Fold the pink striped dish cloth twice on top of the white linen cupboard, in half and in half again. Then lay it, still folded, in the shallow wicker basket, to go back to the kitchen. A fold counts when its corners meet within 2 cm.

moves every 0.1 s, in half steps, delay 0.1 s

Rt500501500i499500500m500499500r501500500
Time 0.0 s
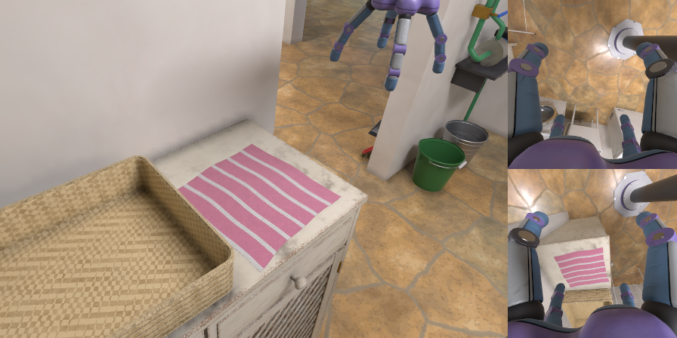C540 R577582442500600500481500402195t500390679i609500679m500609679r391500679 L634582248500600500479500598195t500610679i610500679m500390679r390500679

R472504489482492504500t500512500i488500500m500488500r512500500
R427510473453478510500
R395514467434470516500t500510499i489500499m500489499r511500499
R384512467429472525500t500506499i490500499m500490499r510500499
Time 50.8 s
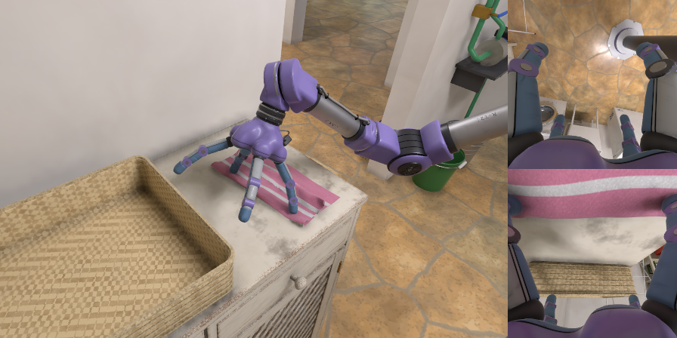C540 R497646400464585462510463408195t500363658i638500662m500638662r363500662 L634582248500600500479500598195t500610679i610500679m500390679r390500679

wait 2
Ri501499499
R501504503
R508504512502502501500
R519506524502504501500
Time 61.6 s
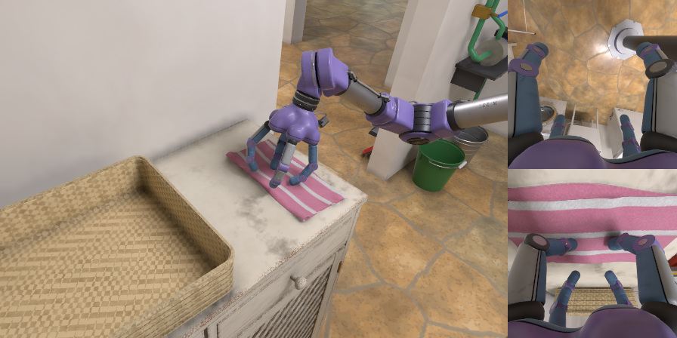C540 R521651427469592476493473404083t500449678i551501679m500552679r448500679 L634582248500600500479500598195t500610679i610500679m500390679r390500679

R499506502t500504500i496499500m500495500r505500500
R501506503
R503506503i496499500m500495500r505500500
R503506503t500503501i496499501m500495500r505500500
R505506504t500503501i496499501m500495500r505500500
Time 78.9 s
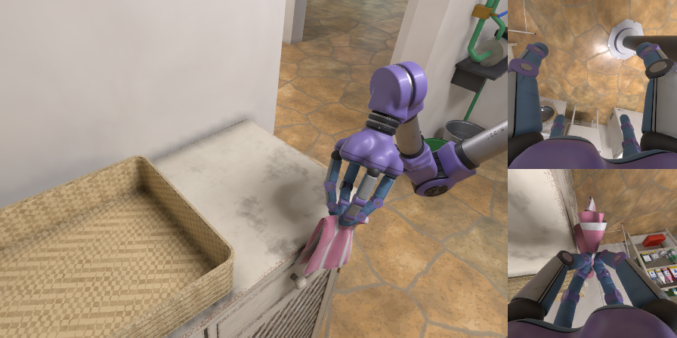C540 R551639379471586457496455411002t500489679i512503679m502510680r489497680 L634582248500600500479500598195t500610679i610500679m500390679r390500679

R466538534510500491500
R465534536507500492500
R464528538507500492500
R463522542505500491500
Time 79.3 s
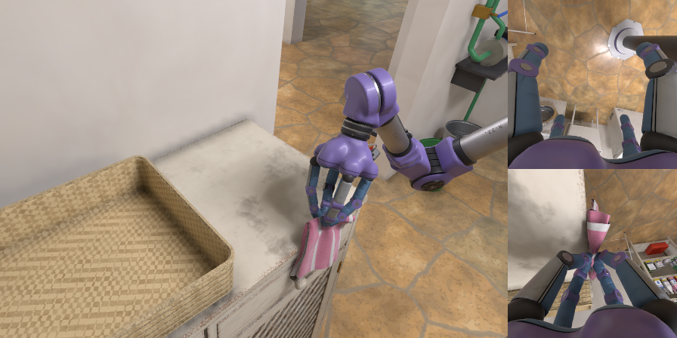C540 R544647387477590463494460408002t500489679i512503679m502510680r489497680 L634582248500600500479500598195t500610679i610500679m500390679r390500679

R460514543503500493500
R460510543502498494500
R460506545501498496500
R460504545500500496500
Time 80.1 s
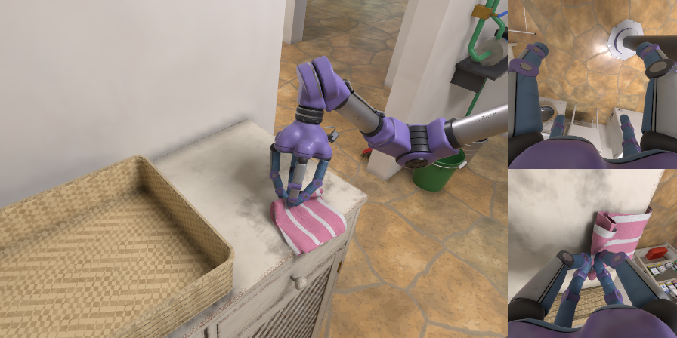C540 R528650406487592463492462408002t500489679i512503679m502510680r489497680 L634582248500600500479500598195t500610679i610500679m500390679r390500679

R460500545498500499500
R460500545498500499500
R462500545498500499500
R462500545498500499500
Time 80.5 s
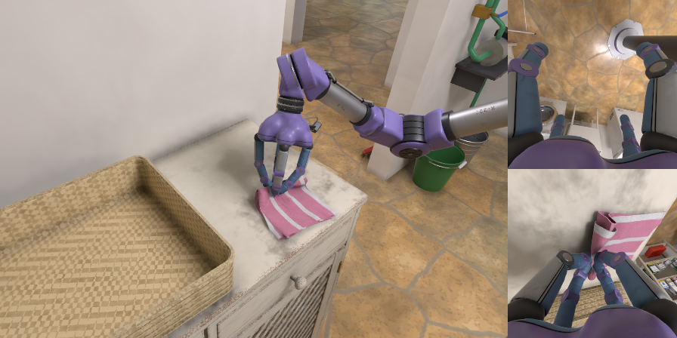C540 R519651415488591461492460409002t500489679i512503679m502510680r489497680 L634582248500600500479500598195t500610679i610500679m500390679r390500679

R460500545
R463500542
R479500526
hold
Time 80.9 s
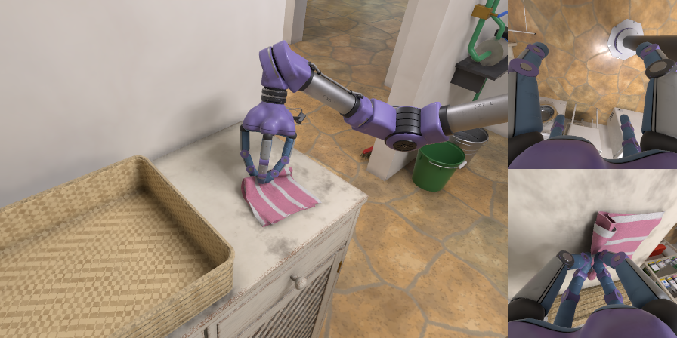C540 R512651424489591460492459409002t500489679i512503679m502510680r489497680 L634582248500600500479500598195t500610679i610500679m500390679r390500679

R500500500
hold
hold
R500500500498500499500t500527480i460497466m498458464r540503465
R498500499t500504493i484497485m498484484r514503487
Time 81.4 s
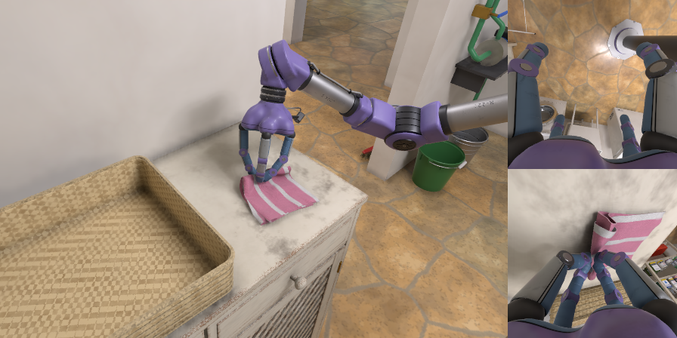C540 R511651425488591460492459409002t500489679i512503679m502510680r489497680 L634582248500600500479500598195t500610679i610500679m500390679r390500679

Rt500482499i517497498m498519499r479503500
R497502501t500476501i527498500m499529501r471504501
R497502503t500476502i531498503m499533502r468504501
R497502503t500484502i519500503m500519501r483501500
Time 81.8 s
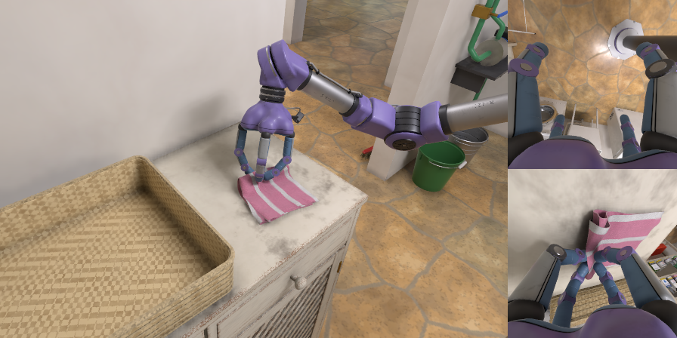C540 R511651425489591460492459409028t500475677i523500676m500523678r476499679 L634582248500600500479500598195t500610679i610500679m500390679r390500679

R497500503t500493501i506500501m500506500r495500500
R498502506
R497504507t500497501
R499504508503502503500
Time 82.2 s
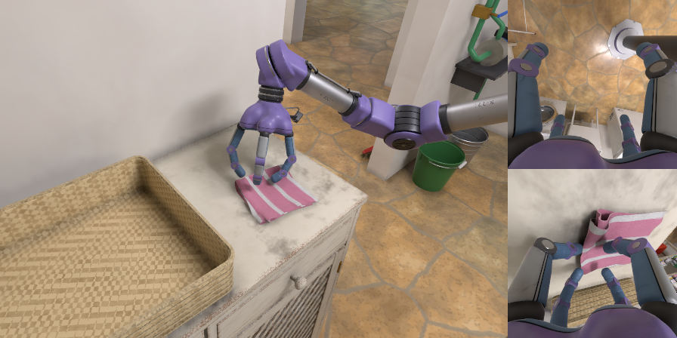C540 R510651425489591459491458409059t500462678i541500679m500541679r459500679 L634582248500600500479500598195t500610679i610500679m500390679r390500679

R500502511509504505500t500495502
R501502513511504506500
R500502513511504506500t500495502
R499502515511504506500
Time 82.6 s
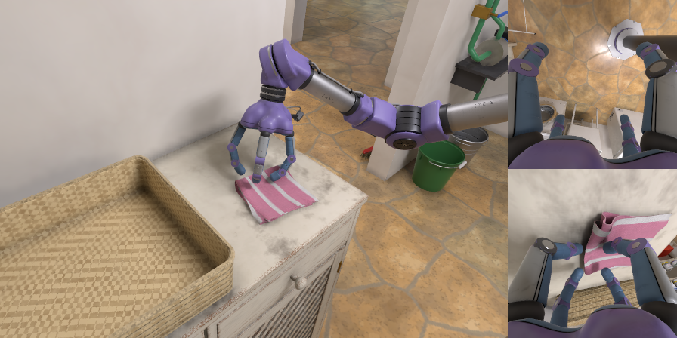C540 R510651428485592464491462408059t500462678i540500679m500540679r460500679 L634582248500600500479500598195t500610679i610500679m500390679r390500679

R496500516510504508500t500495501
R493500519510504508500
R490498522510504508500
R489496524510504508500
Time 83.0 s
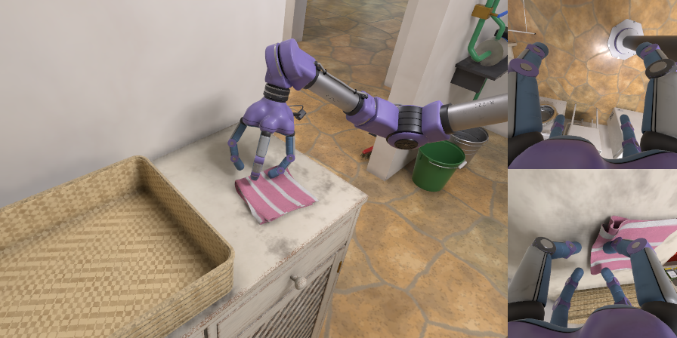C540 R509651431479594472490469405063t500458679i540500679m500540679r460500679 L634582248500600500479500598195t500610679i610500679m500390679r390500679

R486496525506504507500t500502500
R482498525505502504500
R477496528503502503500t500503499
R476494529
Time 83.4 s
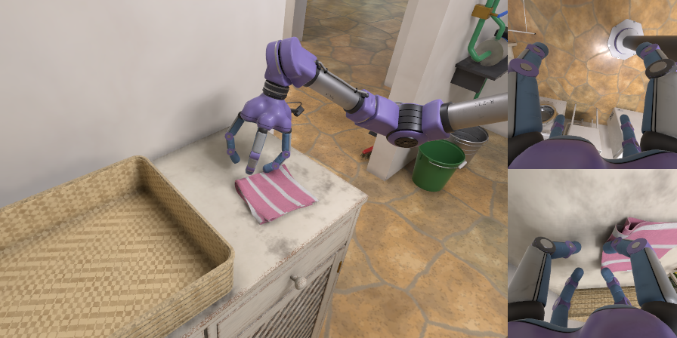C540 R506650437475594477489474404062t500458679i540500679m500540679r460500679 L634582248500600500479500598195t500610679i610500679m500390679r390500679

R479490528
R481488521
R491476507
R501466496
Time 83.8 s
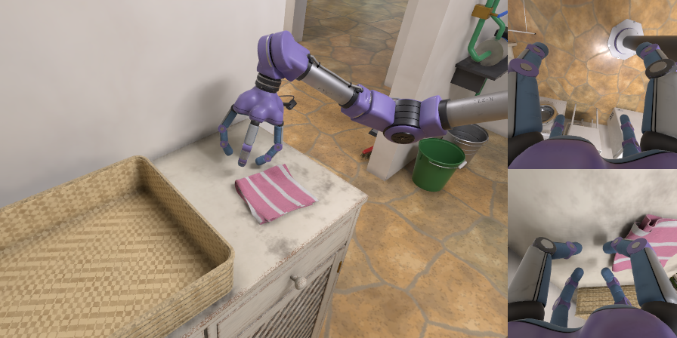C540 R501649442474594477488474404061t500460679i540500679m500540679r460500679 L634582248500600500479500598195t500610679i610500679m500390679r390500679

R511454489
R515450482
R530452466
R538460455
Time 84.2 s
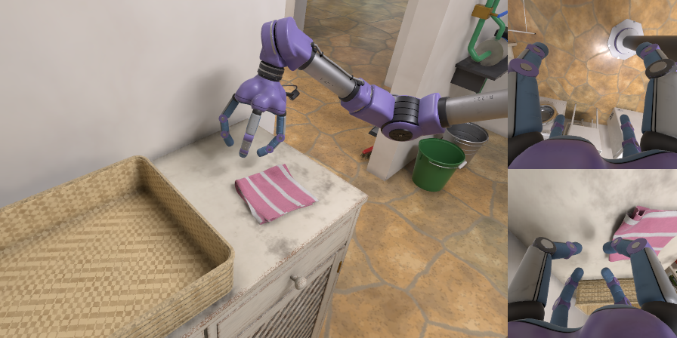C540 R503640440474594478488474404061t500460679i540500679m500540679r460500679 L634582248500600500479500598195t500610679i610500679m500390679r390500679

R527478467
R511494487
hold
hold
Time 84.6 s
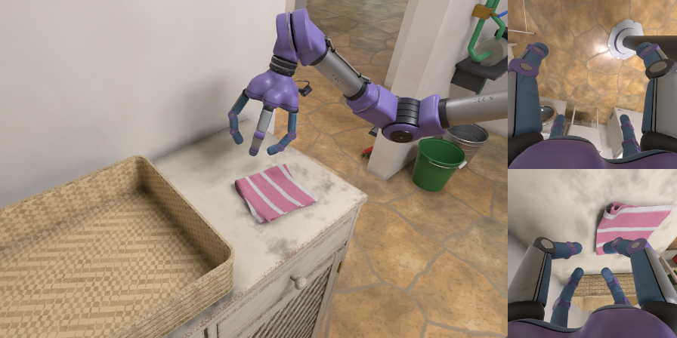C540 R508634434473594478488474404061t500460679i540500679m500540679r460500679 L634582248500600500479500598195t500610679i610500679m500390679r390500679

R534504477501516503500
R569508453502534507500
R586510441504546512500
R585512440503550514500
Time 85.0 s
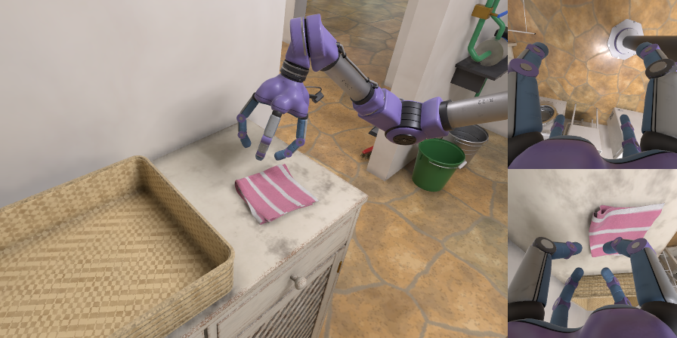C540 R515635430469593482477475406061t500460679i540500679m500540679r460500679 L634582248500600500479500598195t500610679i610500679m500390679r390500679

R582516441500552517500
R578518446499550521500
R564518456497544518500
R550518463496536516500
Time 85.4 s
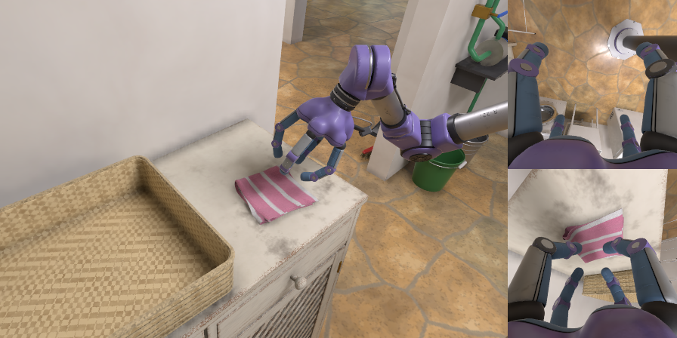C540 R532637418452588498448470420061t500460679i540500679m500540679r460500679 L634582248500600500479500598195t500610679i610500679m500390679r390500679

R544516468497532514500
R540516472498526512500
R533514476498522510500
R530514477497520507500
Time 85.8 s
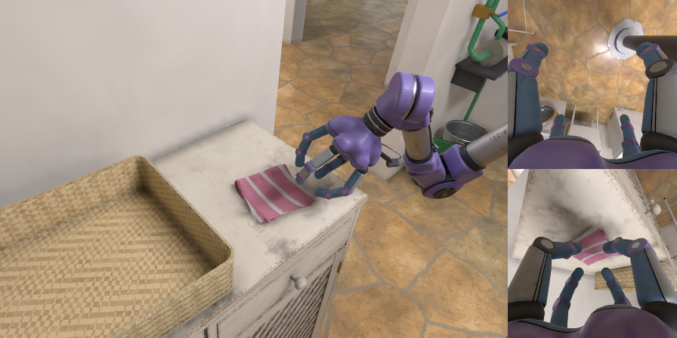C540 R541640411443582508435461435061t500460679i540500679m500540679r460500679 L634582248500600500479500598195t500610679i610500679m500390679r390500679

R532514478497518507500
R522508487498512506500
R510504497
hold
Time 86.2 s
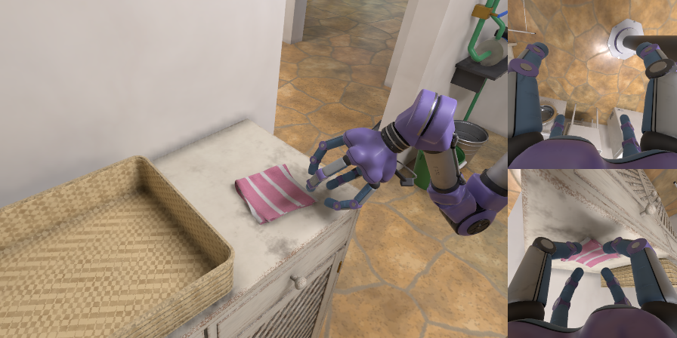C540 R547643407440579513430456444061t500460679i540500679m500540679r460500679 L634582248500600500479500598195t500610679i610500679m500390679r390500679

hold
R497500507501492496500t500503500i497500500m500496500r505500500
R494502517502486494500t500510500i489500500m500494500r506500500
R493504523500482494500i490500500r506500499
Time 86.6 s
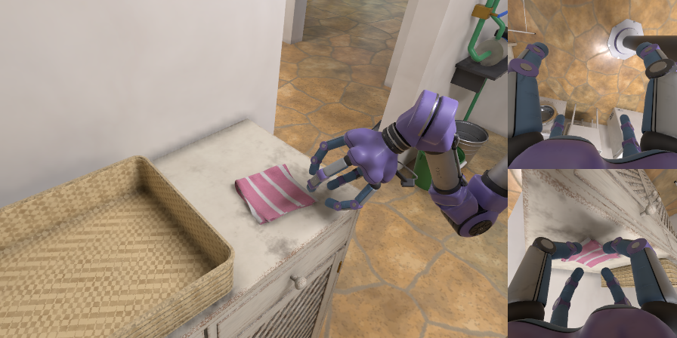C540 R547643408440579513431457442059t500461679i540500679m500540679r461500679 L634582248500600500479500598195t500610679i610500679m500390679r390500679

R497506520501480492500t500505500i495500500m500494500r506500500
R498506523501480492500t500499500m500497500r502500500
R496506522499480491500t500505497i491500496m500490496r509500496
R497506520500478489500t500501500i498500499m500497499r503500499
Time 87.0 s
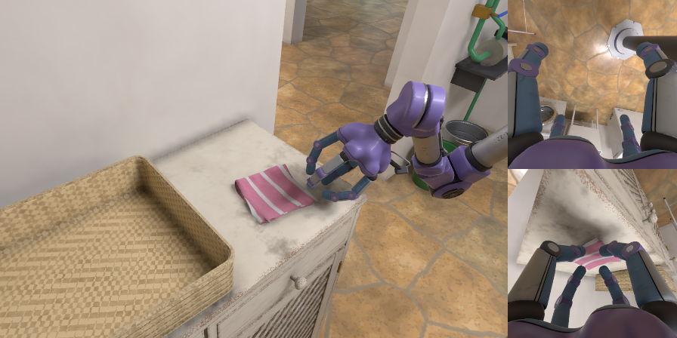C540 R546644412443582507437461433045t500469679i532500679m500533679r467500679 L634582248500600500479500598195t500610679i610500679m500390679r390500679

R495506519500476489500t500507497i489500495m500489495r511500495
R495506519500474489500t500512494i483500491m500482491r518500491
R497506520500474489500t500516492i478500488m500478488r522500488
R496508518499464485500t500493504i510500505m500509505r491500505
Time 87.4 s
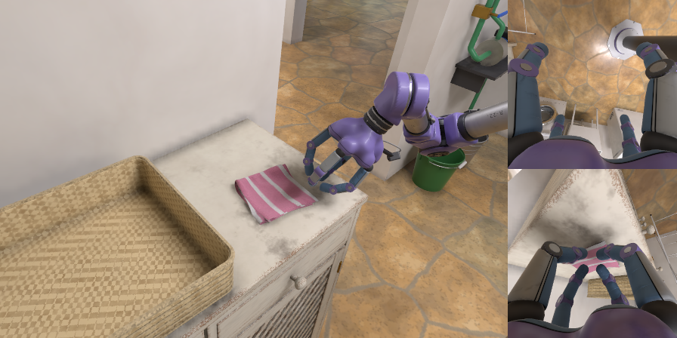C540 R546646416449586499446466423025t500476675i520500674m500521674r479500674 L634582248500600500479500598195t500610679i610500679m500390679r390500679

R494512515501454481500t500488507
R496518511500458483500
R497522501500472489500
R495524496500482494500
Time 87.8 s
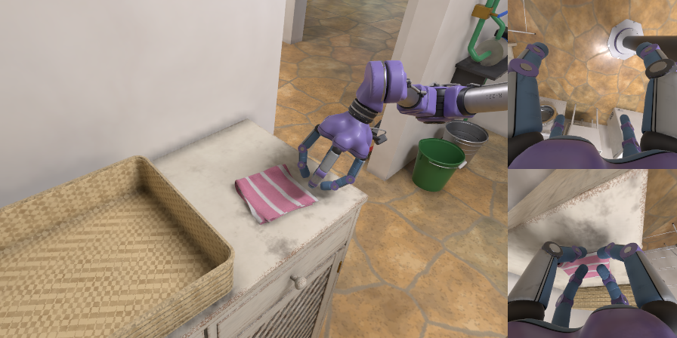C540 R545649419461591487466472410037t500471679i528500678m500528678r472500678 L634582248500600500479500598195t500610679i610500679m500390679r390500679

R491520495500486496500
R488512493500490496500
R482506491
R475504486
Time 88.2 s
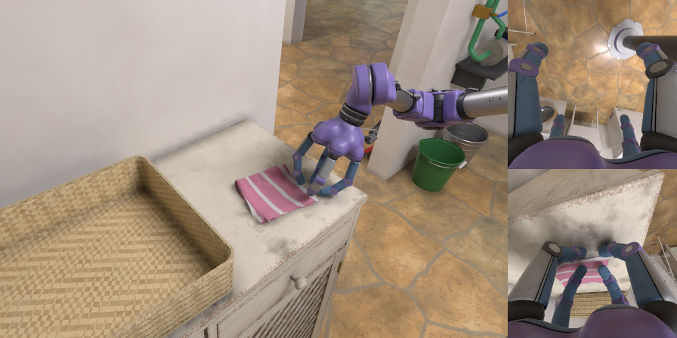C540 R544653418467593483475473407038t500471678i530500678m500529679r471500679 L634582248500600500479500598195t500610679i610500679m500390679r390500679

R471502485t500498501
R472502483t500497501
R473504486t500497501
R479502488
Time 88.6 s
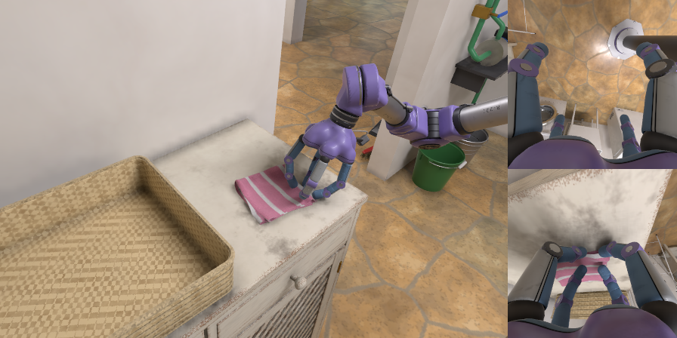C540 R539653415467593482475473407038t500472678i530500678m500529679r470500679 L634582248500600500479500598195t500610679i610500679m500390679r390500679

R484502492
R489502494t500497502
R498500499t500494501i503500500m500503500r497500500
R509492505t500485501i510500500m500511500r490500500
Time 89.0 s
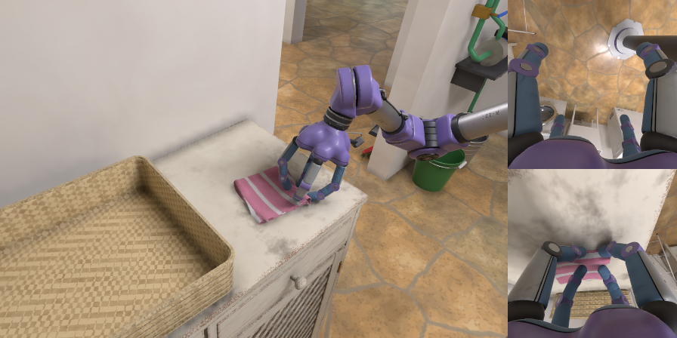C540 R535653413467593482475474407039t500471678i530500678m500529679r470500679 L634582248500600500479500598195t500610679i610500679m500390679r390500679

R518484509t500484501m500510500
R525478507500514506500t500490500
R527478502498532512500t500501499
R531480490497542514500
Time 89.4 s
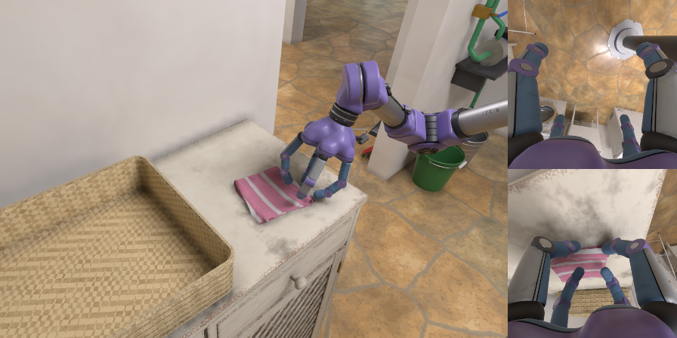C540 R538650415465592484472473408064t500455679i539500678m500539679r461500678 L634582248500600500479500598195t500610679i610500679m500390679r390500679

R534484478494544515500t500504500
R530488473495538513500
R523492472498530510500
R519496473499524508500
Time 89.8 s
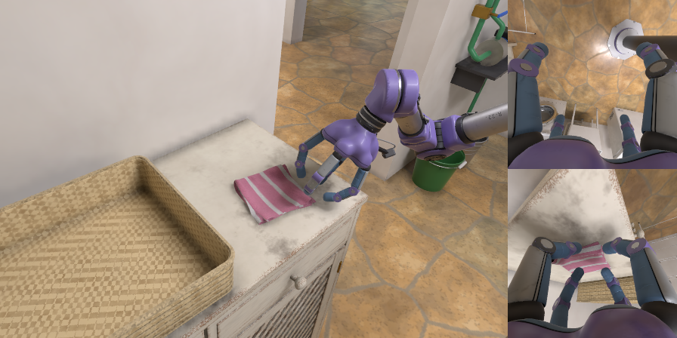C540 R545646411452587494449466421061t500460679i540500678m500540679r461500679 L634582248500600500479500598195t500610679i610500679m500390679r390500679

R519496473500522506500
R515498484500516504500
hold
R500502500
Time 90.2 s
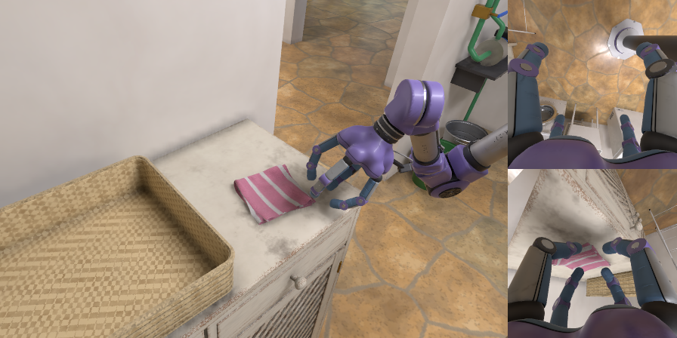C540 R548645406447585501439462430060t500460679i540500678m500540679r461500679 L634582248500600500479500598195t500610679i610500679m500390679r390500679

hold
R498500499500502500500
R475496493496510500500
R444492483491520501500
